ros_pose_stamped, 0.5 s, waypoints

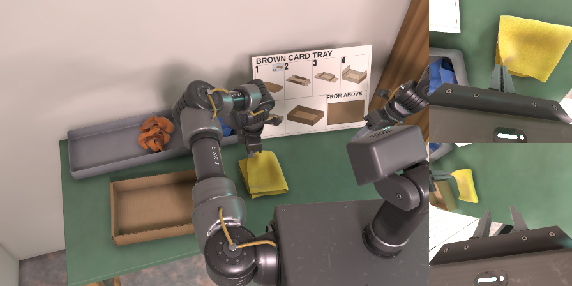R 542 -189 161, -2 51 -86, 28 -82 -49, 41. L 583 151 65, 0 0 -100, -100 -7 0, 3. Base. Camera -242 295 1203, 61 -2 -79, -6 -100 -2
right_pose: {position: {x: 0.5421, y: -0.1892, z: 0.1612}, orientation: {x: -0.955, y: -0.140, z: -0.026, w: 0.261}}
right_gripper: {position: 0.0408}
left_pose: {position: {x: 0.5828, y: 0.1510, z: 0.0649}, orientation: {x: -0.731, y: 0.683, z: -0.001, w: 0.001}}
left_gripper: {position: 0.0026}
base: {forward: 0.0000, left: 0.0000, turn_left: 0.000}

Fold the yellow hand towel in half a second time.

right_pose: {position: {x: 0.5418, y: -0.1886, z: 0.1618}, orientation: {x: -0.952, y: -0.149, z: -0.031, w: 0.266}}
left_pose: {position: {x: 0.5798, y: 0.1468, z: 0.0778}, orientation: {x: -0.730, y: 0.683, z: -0.001, w: 0.000}}
left_gripper: {position: 0.0024}
